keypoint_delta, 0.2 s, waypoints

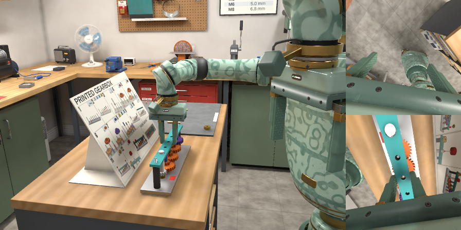R -23 389 930, 0 100 0, -97 0 23, 30. L 190 195 430, 0 100 0, -34 0 94, 110. Base. Camera 490, -1 31 95, 100 3 0

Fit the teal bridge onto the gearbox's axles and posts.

R498502499490500503510500499 L500500500 B500500500
